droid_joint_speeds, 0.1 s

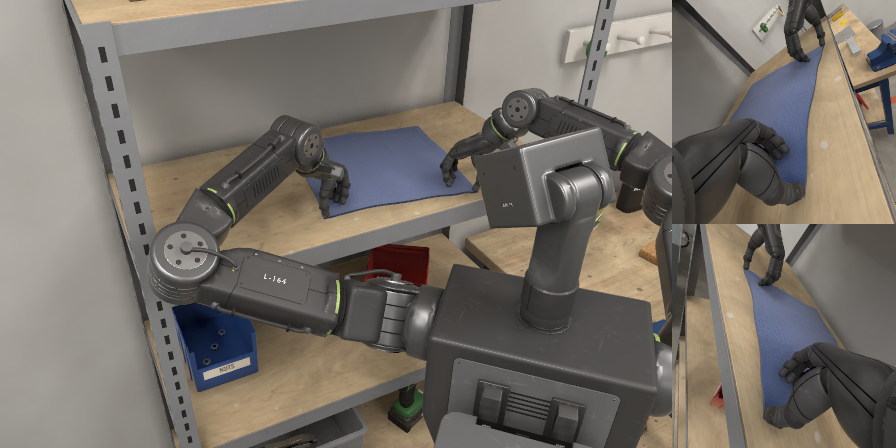R joints 115 -2 -94 62 127 -62 -21, 497 179 1387, 1 0 -100, 12 99 0, 40, tips 13 13 105, 18 66 105, 3 66 105, -10 66 102, -23 68 91. L joints 55 121 -32 125 117 -64 5, 338 398 1387, 0 0 -100, -98 19 0, 41, tips 13 -13 104, 18 -66 105, 3 -66 105, -10 -66 102, -24 -68 92. Torso joints 930. Camera -602 44 2010, 78 29 -55, 34 -94 -1

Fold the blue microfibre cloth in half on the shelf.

[-0.01, -0.02, -0.01, 0.02, -0.02, 0.03, 0.04, 0.61, 0.000, 0.000, 0.000, 0.000, 0.000, 0.000, 0.000, -0.009, 0.000, 0.000, -0.011, 0.000, 0.000, -0.015, 0.001, -0.04, -0.02, 0.05, 0.07, -0.04, 0.04, 0.10, 0.61, 0.000, 0.000, 0.000, 0.000, 0.010, 0.000, 0.000, 0.010, 0.004, 0.000, 0.011, 0.000, -0.001, 0.015, 0.000, 0.000]
